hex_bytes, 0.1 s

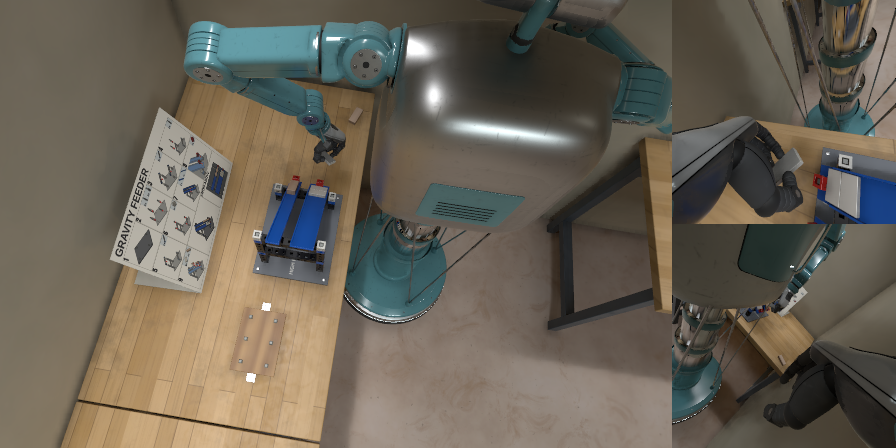R 505 969 798, 0 100 0, -100 0 0, 21, tips 15 22 125, 15 73 125, 6 43 74. L 26 1126 627, -21 92 -34, -73 -38 -57, 11, tips 17 -27 107, 18 -64 108, 6 -44 70. Base. Camera 1282, 4 93 36, 100 -5 0

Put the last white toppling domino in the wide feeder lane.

800800800800800800C5B8008008008008008008008008008218547FC7D6834750E4B800800800800800800800800800800800800
